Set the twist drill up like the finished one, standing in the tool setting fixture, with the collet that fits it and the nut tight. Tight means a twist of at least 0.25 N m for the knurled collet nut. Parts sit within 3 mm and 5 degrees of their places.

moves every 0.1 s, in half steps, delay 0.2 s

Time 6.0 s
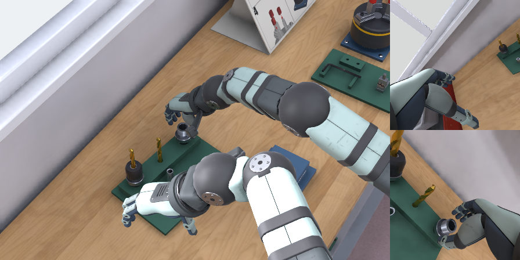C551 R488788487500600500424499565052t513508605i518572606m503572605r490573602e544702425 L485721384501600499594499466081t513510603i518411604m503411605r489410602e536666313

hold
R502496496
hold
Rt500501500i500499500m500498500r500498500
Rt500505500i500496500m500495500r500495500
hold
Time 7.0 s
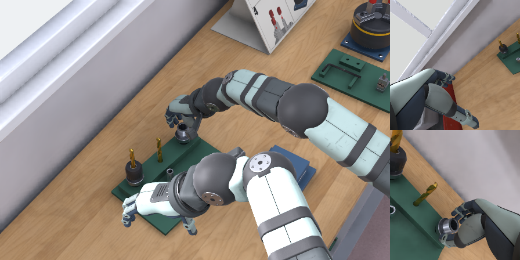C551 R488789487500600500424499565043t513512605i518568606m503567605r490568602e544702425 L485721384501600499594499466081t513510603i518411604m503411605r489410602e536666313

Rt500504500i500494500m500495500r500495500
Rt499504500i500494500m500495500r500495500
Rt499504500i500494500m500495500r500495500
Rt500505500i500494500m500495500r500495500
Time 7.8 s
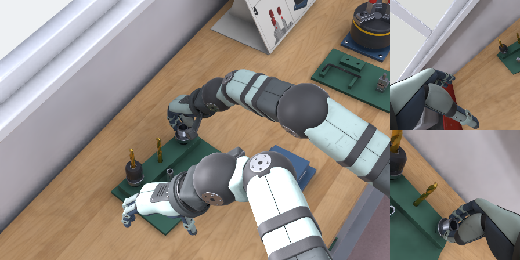C551 R488789487500600501424499565023t512520605i518555606m503555606r490555602e544702425 L485721384501600499594499466081t513510603i518411604m503411605r489410602e536666313

Rt502525491i499486495m500493497
Rt502518494i499489496m500494497
hold
Rt501516495m501493498
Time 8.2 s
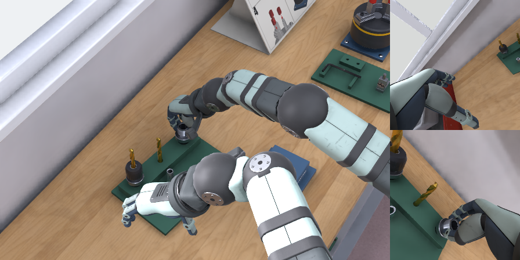C551 R488789487500600500424499565019t513523604i518554605m503556605r490550602e544703425 L485721384501600499594499466081t513510603i518411604m503411605r489410602e536666313

Rt501517495
hold
hold
R502492496
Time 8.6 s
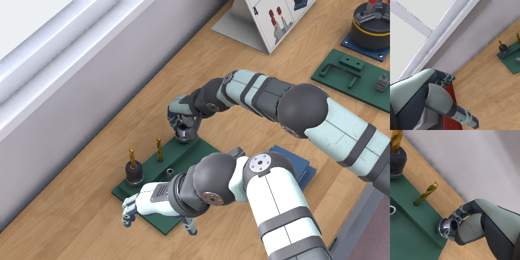C551 R488789487500600500424499565020t513523604i517554605m503556605r490550602e544703425 L485721384501600499594499466081t513510603i518411604m503411605r489410602e536666313

R502486496
R500478497t501519494i500488496m500493497
R500474497t501521493i500487496m500492497
R499468496t501524491i499485495m501491496
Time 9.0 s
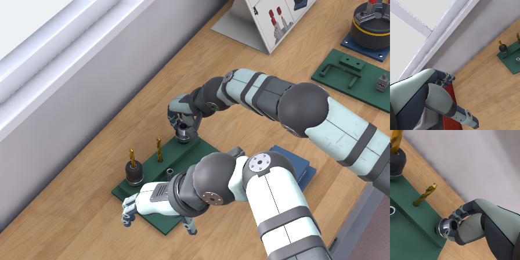C551 R488788487500600500424500566020t513523604i517554605m503556605r490550602e544702425 L485721384501600499594499466081t513510603i518411604m503411605r489410602e536666313

R501466494t502525490i499485494
R502466496t503527490i499484494m501488496r500499500
R503468498t503526490r500498500
R503470500
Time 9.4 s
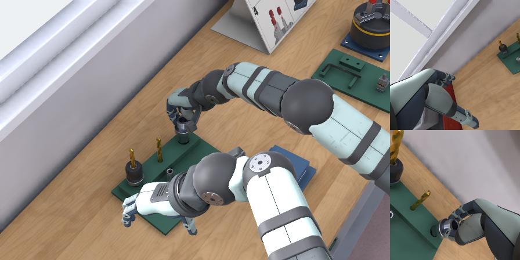C551 R488782487500600500424500566018t512524604i519553605m503556605r490550602e545699424 L485721384501600499594499466081t513510603i518411604m503411605r489410602e536666313

R503472500
R502476499
R502482496
R502488496
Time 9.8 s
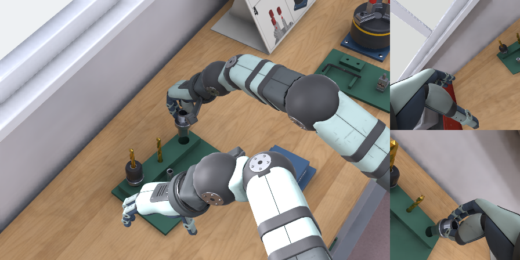C551 R488777487500600500424499566018t512524604i519552605m503556606r490548602e547696423 L485721384501600499594499466081t513510603i518411604m503411605r489410602e536666313

R500492497t504526490m501487494
hold
hold
R508494494500502500500
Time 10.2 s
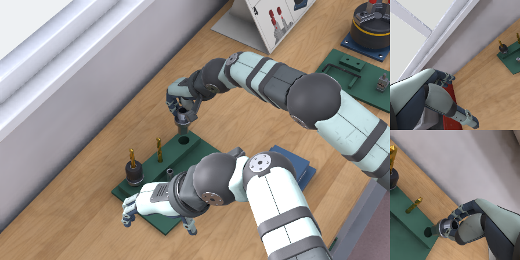C551 R488775487500600500424499565018t512524604i519552605m503556606r490548602e547695423 L485721384501600499594499466081t513510603i518411604m503411605r489410602e536666313

R516492491500504500500
R522488489502508499500
R526486485502512499500
R531486484502514499500
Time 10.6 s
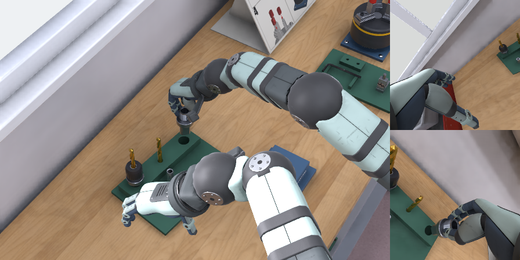C551 R490775487500600500426500567018t513524604i519552605m504556606r490548602e547693422 L485721384501600499594499466081t513510603i518411604m503411605r489410602e536666313

R534486485502514499500
R538488484500516500500e498486471
R541488482500518500500
R544488479500520497500
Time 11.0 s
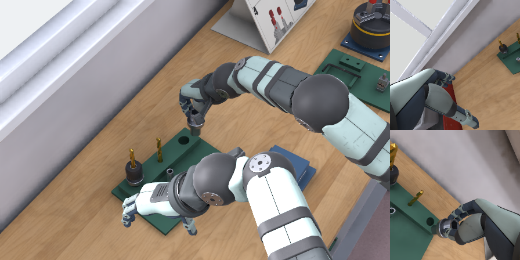C551 R496773484501600501433499574017t513524604i519552605m504556606r490548602e548689417 L485721384501600499594499466081t513510603i518411604m503411605r489410602e536666313

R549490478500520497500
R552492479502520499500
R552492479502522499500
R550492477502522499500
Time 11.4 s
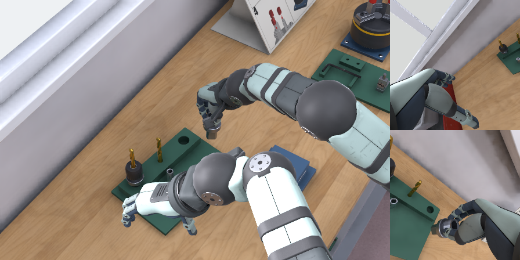C551 R506771480502600501444500583017t513524604i519551605m504556606r490548602e549685409 L485721384501600499594499466081t513510603i518411604m503411605r489410602e536667313

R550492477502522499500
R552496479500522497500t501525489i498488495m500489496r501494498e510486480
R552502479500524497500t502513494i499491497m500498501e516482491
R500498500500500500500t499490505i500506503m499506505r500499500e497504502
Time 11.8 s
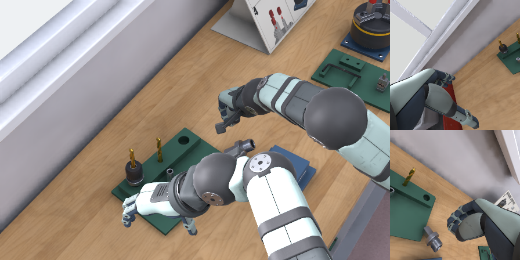C551 R517770476502600502459499591000t514538600i518544603m504545601r490548602e550681402 L485721384501600499594499466081t513510603i518411604m503411605r489410602e536667313

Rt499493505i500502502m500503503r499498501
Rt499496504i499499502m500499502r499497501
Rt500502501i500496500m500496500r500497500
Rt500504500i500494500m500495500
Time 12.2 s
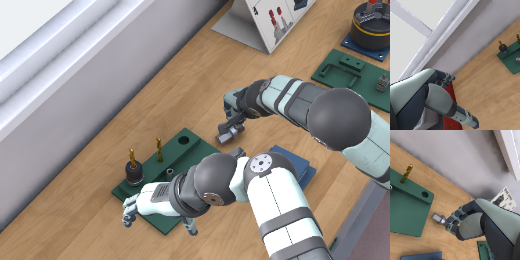C551 R518770476503600502461499592003t512533604i518548605m504548605r489544602e551680401 L485721384500600499594499466081t513510603i518411604m503411605r489410602e536667313

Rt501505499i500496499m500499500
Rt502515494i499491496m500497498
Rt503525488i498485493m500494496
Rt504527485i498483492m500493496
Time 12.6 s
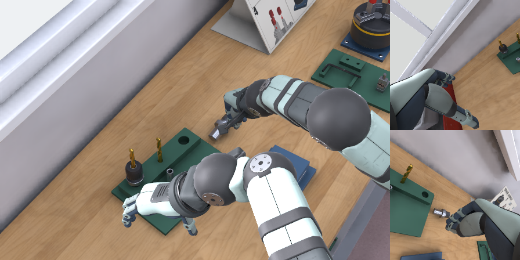C551 R518770476503600502461499592000t512535605i518543606m504544605r490542602e551680401 L485721384500600499594499466081t513510603i518411604m503411605r489410602e536667313

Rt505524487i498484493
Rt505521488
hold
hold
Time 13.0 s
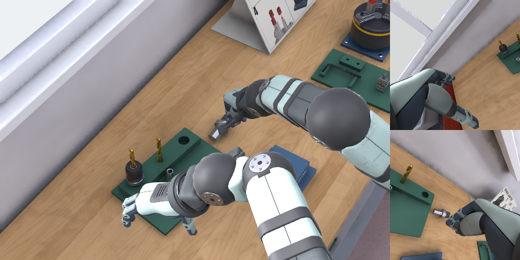C551 R518770476503600502461499592000t510542602i517540605m503543604r490542602e551680401 L485721384501600499594499466081t513510603i518411604m503411605r489410602e536667313

R500498497t505517491i499489495m501495498
Rt504507497i500502500m502493494r500498498
Rt501483505i499523504m502489480r502489487
Rt500465505i497540502m502491467r503486469
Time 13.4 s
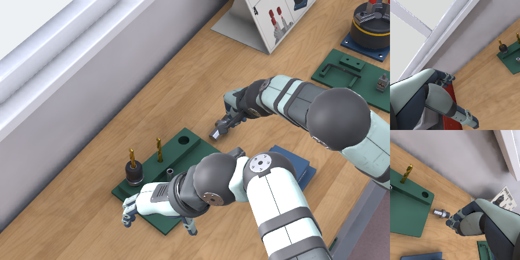C551 R518770476503600502461499592000t511542602i518540605m503544604r490542602e551680401 L485721384500600499594499466081t513510603i518411604m503411605r489410602e536667313

Rt499458502i497540498m501495467r502493463
Rt499468499i496525496m501503478r500502471
Rt501476496i497513496m500502489r499504486
Ri498506498
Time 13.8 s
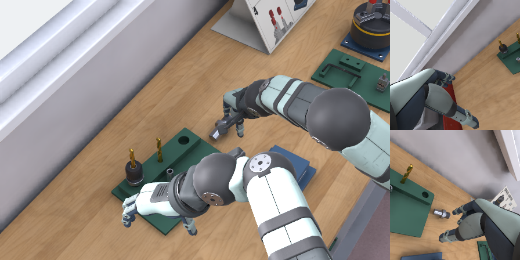C551 R517770476503600502461499592038t512507607i515580607m505535570r493529566e551680401 L485721384501600499594499466081t513510603i518411604m503411605r489410602e536667313

Rr500502497
hold
R503498500500498503500t500504501i500495501
R504496509496496505500t500508501i500491501
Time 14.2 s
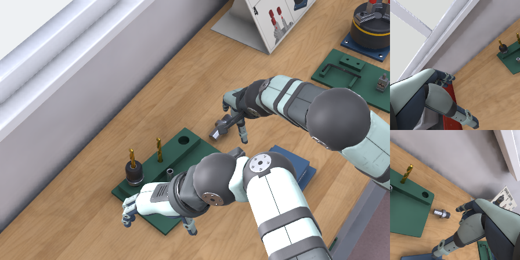C551 R517770476503600502461499592060t512490603i513588604m505536562r492533556e551680401 L485721384501600499594499466081t513510603i518411604m503411605r489410602e536667313

R507498520495494506500t500511501i500490501
R509500528493492510500t500511500i500491500
R509502536491490514500t500511500i500490500
R508504541488488517500t500505500i500495500
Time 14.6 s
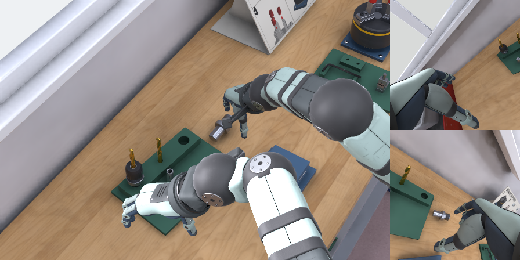C551 R518770479499600499457500591045t513499605i513578605m505536562r492534556e552679405 L485721384501600499594499466081t513510603i518411604m503411605r489410602e536667313

R511508544488486517500t500505500i500495500
R512510546486486518500
R509512546486486518500t500511499i500489499m500500498r500500498
R509514546484486519500t501500500i500499500m500501500r499500500
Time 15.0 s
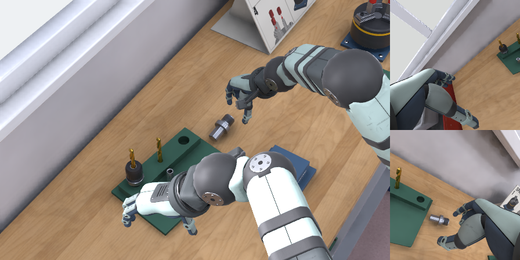C551 R520772488488599490449503586033t513508605i513570605m505536562r492534556e559679420 L485721384500600499594499466081t513510603i518411604m503411605r489410602e536667313

R507516542486486521500t500499500m500500501
R506520541486486521500t500497500r500500501
R504522535486486521500
R503524530486486518500
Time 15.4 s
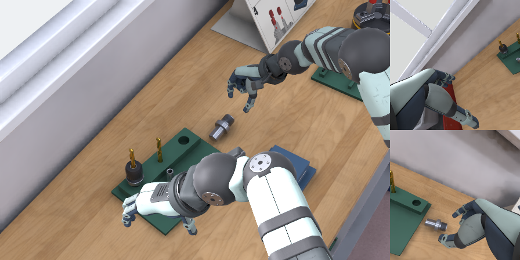C551 R521775498476594477440504580029t513510604i513568605m505536562r491534555e568685439 L485721384500600499594499466081t513510603i518411604m503411605r489410602e536667313

R502526526486486518500
R500528520488486517500
R496530515488488517500
R496530511489490516500
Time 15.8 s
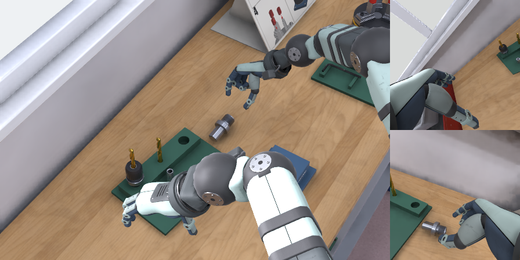C551 R521781504467587464431504573030t513510604i513568605m505536563r492534556e577698454 L485721384500600499594499466081t513510603i518411604m503411605r489410602e536667313

R496534508491490514500
R496534505492492513500
R496534505493494510500
R495530504494494509500
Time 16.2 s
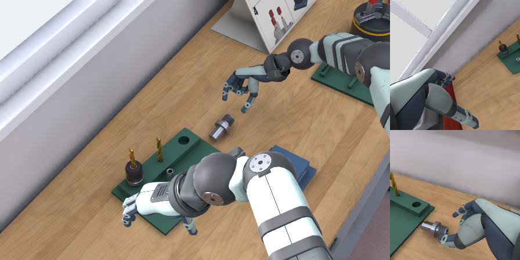C551 R519788507461580454425502566030t513510604i513568605m505536563r492534556e583714462 L485721384500600499594499466081t513510603i518411604m503411605r489410602e536667313

R496526501494494509500
R499520498495496506500
R503512498498498504500
hold
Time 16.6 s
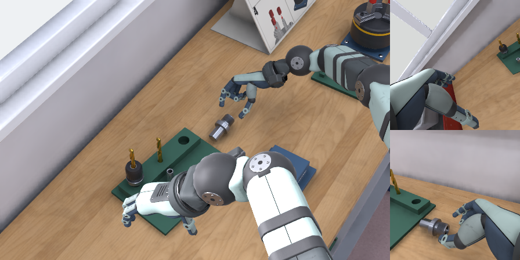C551 R518795508458575449422500563030t513510604i513568605m505536563r492534556e587731465 L485721384500600499594499466081t513510603i518411604m503411605r489410602e536667313

R501498494
hold
hold
R500500493
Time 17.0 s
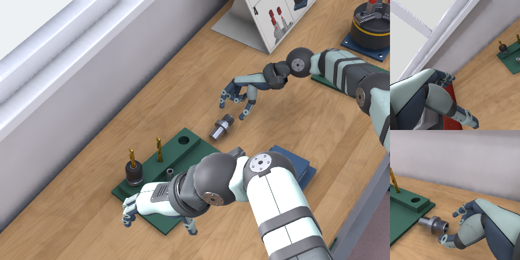C551 R518796509458574448422499563030t513510604i513568605m505536563r492534556e588736465 L485721384500600499594499466081t513510603i518411604m503411605r489410602e536667313

R500504490
R498506487
R496506485
R495508484
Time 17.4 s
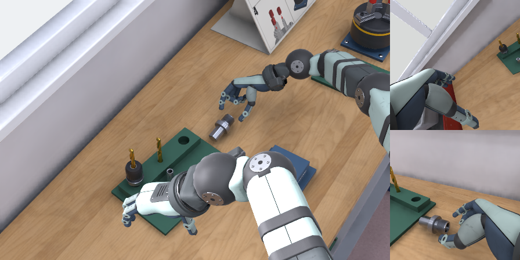C551 R518797508458574448422499563030t513510604i513568605m505536563r492534556e587736465 L485721384501600499594499466081t513510603i518411604m503411605r489410602e536667313

R496510485
R498510487
R499508488
R500502490
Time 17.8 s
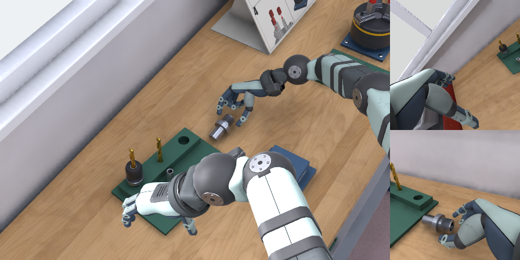C551 R517800506458574448422499563030t513510604i513568605m505536563r492534556e586736464 L485721384501600499594499466081t513510603i518411604m503411605r489410602e536667313

hold
R501496494
hold
hold
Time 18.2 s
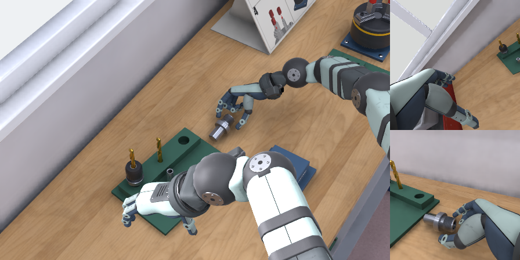C551 R516801505458574448422499563030t513510604i513568605m505536563r492534556e586736464 L485721384501600499594499466081t513510603i518411604m503411605r489410602e536667313

hold
hold
R502496493
R504496492
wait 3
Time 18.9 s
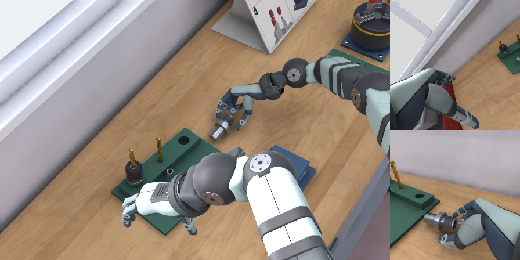C551 R516801505458574448422499563030t513510604i513568605m505536563r492534556e585735464 L485721384501600499594499466081t513510603i518411604m503411605r489410602e536667313

Rt500503500i500498500
Rt500506500i500495500
hold
Rt500505500i500495500
Rt500504500i500495500
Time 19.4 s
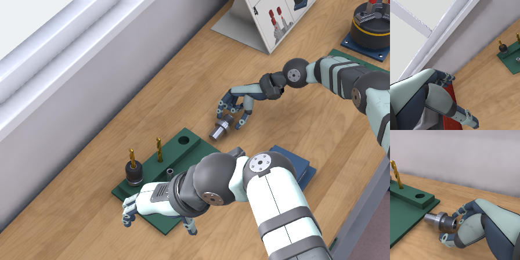C551 R516801505458574448422499563025t513514604i513565605m505536563r492534556e585735464 L485721384501600499594499466081t513510603i518411604m503411605r489410602e536667313

Ri500495500
Rt500503500i500495500
Rt500504500i499500500
hold
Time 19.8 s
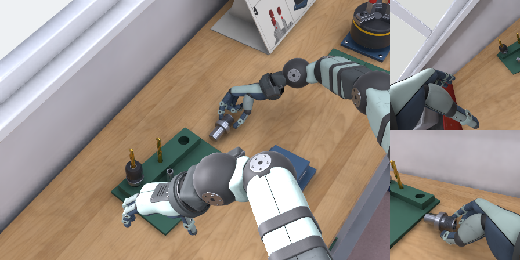C551 R516801505458574448422499563018t513518604i513560605m505536563r492534556e585735464 L485721384501600499594499466081t513510603i518411604m503411605r489410602e536667313

Rt500504500
Rt499504500
Rt499504500
Rt500499500i501499500
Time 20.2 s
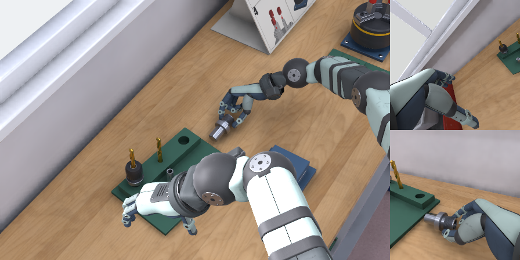C551 R516801505458574448422499563014t513522604i512561605m505536563r492534556e585735464 L485721384501600499594499466081t513510603i518411604m503411605r489410602e536667313

Rt500504499i501493499m500500499r500500499
Rt501507498i501490498m500500497r500500497
Rt500506499i500493499
Rt501506499m500500497
Rt501507499i501494499m500500497r500500498
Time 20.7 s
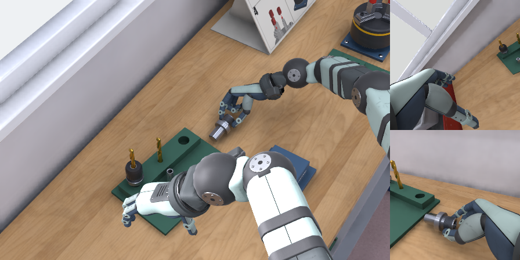C551 R516801505458574448422499563012t513523604i513559605m505536561r492534554e585735464 L485721384501600499594499466081t513510603i518411604m503411605r489410602e536667313

Rr500500498
Rt500508498i501492498m500500497r500500498
R500494493503500498500i501491498r500500498
R500492493506500495500m500500498r500500498
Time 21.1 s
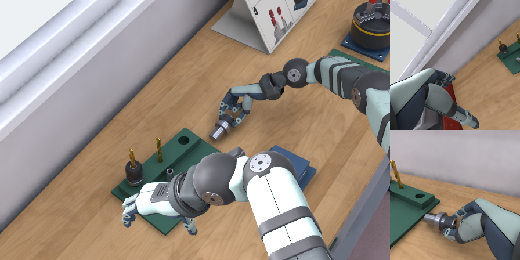C551 R516801505458574448422499563011t513524605i513559605m505536558r492534552e585735464 L485721384500600499594499466081t513510603i518411604m503411605r489410602e536667313

R498488491510500493500m500501498r500501498
R498486491511500492500t502509497r500501498
R497484490514500489500i501491498m500501498
R497484490518500487500r500501499
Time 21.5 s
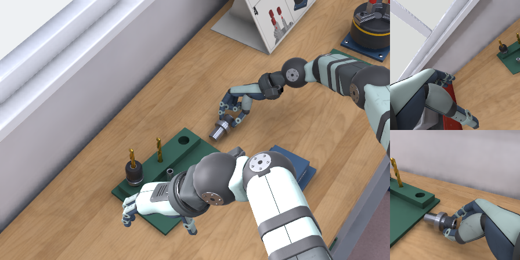C551 R516800504460578451422499563011t512524604i513559605m505537555r492534549e583730464 L485721384501600499594499466081t513510603i518411604m503411605r489410602e536667313

R497482490519500486500t501510498i501490498
R497482490518500484500t501512497i502488497r500501499
R494480489520500483500t501513497i502487497
R493480488522500483500t501514496i502486496e450456463
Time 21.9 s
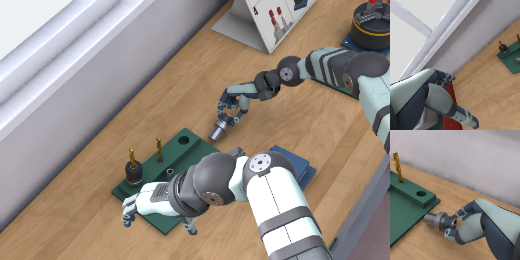C551 R515798503467586461422499563012t513524604i512559605m505538553r492535548e578718461 L485721384501600499594499466081t513510603i518411604m503411605r489410602e536667313

R494482485524500482500
R494482485524500479500t502514496
R492482483524500479500
R492484483524500479500
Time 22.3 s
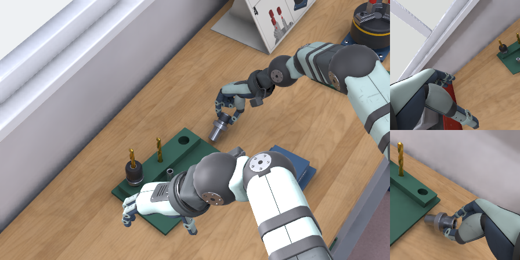C551 R514795502479595475422499563011t512524604i512558605m505538553r492536547e568707453 L485721384501600499594499466081t513510603i518411604m503411605r489410602e536667313

R491486484527500480500
R490486483527500480500
R490486483524500479500
R490486483524500479500
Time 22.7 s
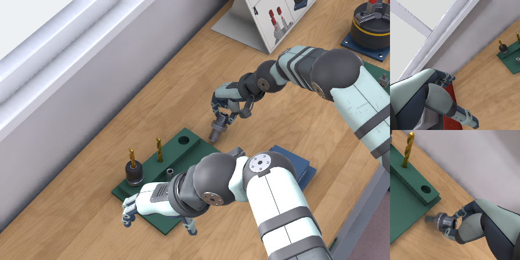C551 R513793499494600494422499563011t513524604i512558605m505538553r492536547e558700442 L485721384501600499594499466081t513510603i518411604m503411605r489410602e536667313

R490488483526500481500
R491488482526500481500
R490490480524500482500
R490492483524500482500
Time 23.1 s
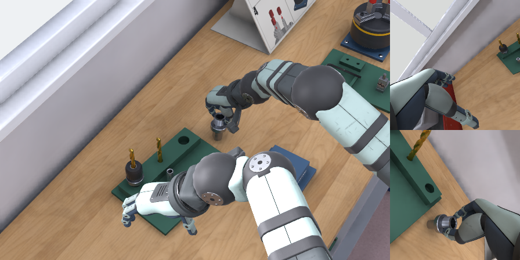C551 R510791497509599512422499562011t513524604i512558605m505538553r492536547e549697429 L485721384501600499594499466081t513510603i518411604m503411605r489410602e536667313

R490494483521500482500
R491494484520500483500t500514496
R492494486519500486500
R493494488518500487500
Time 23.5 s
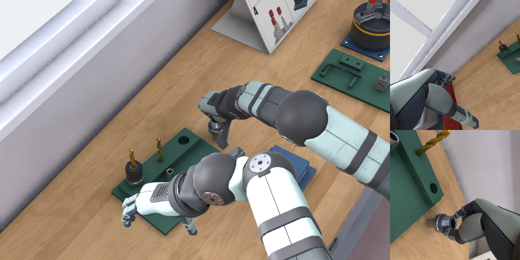C551 R508789494522593528422500562011t513524604i512558605m505538553r492536547e542700417 L485721384501600499594499466081t513510603i518411604m503411605r489410602e536667313

R496496488516500488500
R494496489513500490500
R496496491511500492500
R498494491508500494500
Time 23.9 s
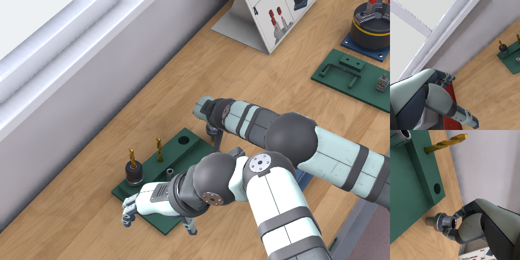C551 R507789492531586540422500562011t513524604i512558605m505538553r492536547e537703409 L485721384501600499594499466081t513510603i518411604m503411605r489410602e536667313

R501494494505500496500
hold
hold
hold
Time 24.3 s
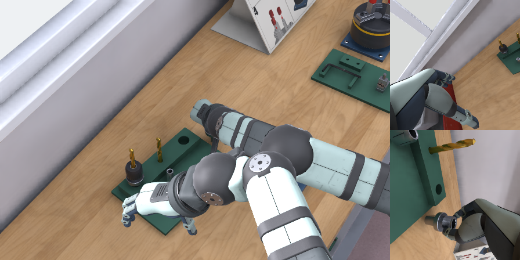C551 R506789491535582545422500562011t513524604i512558605m505538553r492536547e536706405 L485721384501600499594499466081t513510603i518411604m503411605r489410602e536667313

hold
Rt499514496
R502498499
hold
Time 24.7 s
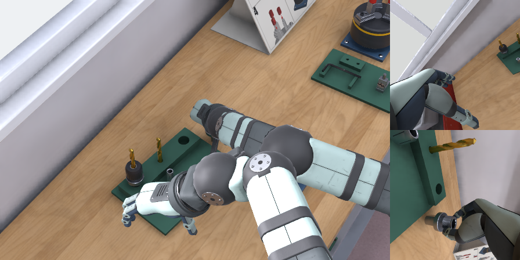C551 R506789491535582545422500562011t513524604i512558605m505538553r492536547e536706405 L485721384501600499594499466081t513510603i518411604m503411605r489410602e536667313

R502496499
hold
hold
R504490495500498500500
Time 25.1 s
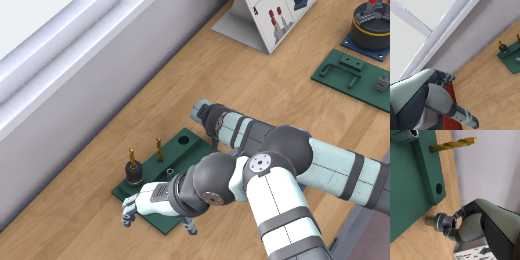C551 R506789492535582545422500562011t512524604i512558605m505538553r492536547e536706406 L485721384501600499594499466081t513510603i518411604m503411605r489410602e536667313

R505486494500496500500
R508480494498496501500
R512476493498494501500
R514474492498494501500
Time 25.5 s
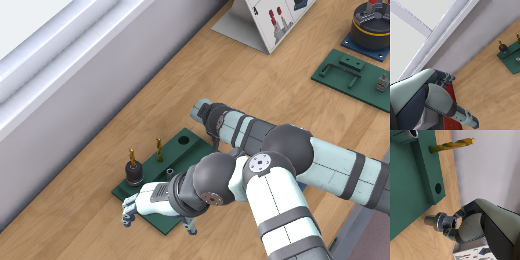C551 R507788491535582545421500561011t512524604i512558605m505538553r492536547e536705405 L485721384501600499594499466081t513510603i518411604m503411605r489410602e536667313

R514474489498492501500
R519472488498492501500
R520470487498490501500e514470499
R522474486498490501500e520464507
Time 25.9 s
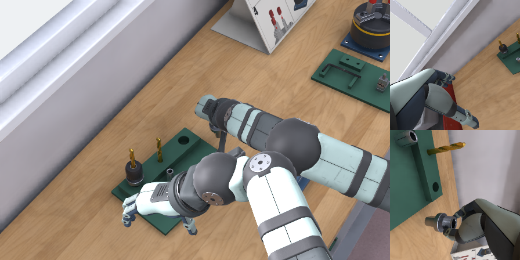C551 R509784490532583545418500557011t512524604i512558605m505538553r492536547e538700404 L485721384501600499594499466081t513510603i518411604m503411605r489410602e536667313

R524478485498488501500
R527482482498488501500
R530486480497488500500
R530488477496486501500
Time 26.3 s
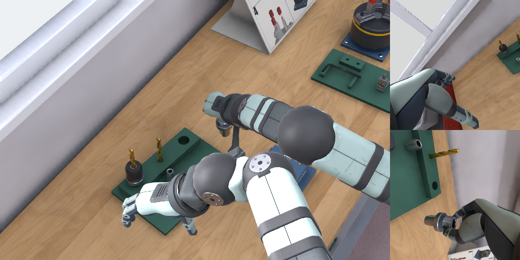C551 R513779488527584547414500551011t512524604i512558605m505538553r492536547e542692404 L485721384501600499594499466081t513510603i518411604m503411605r489410602e536667313

R534488475497486502500
R537488472497486502500
R537490470498486501500
R536492468498486501500
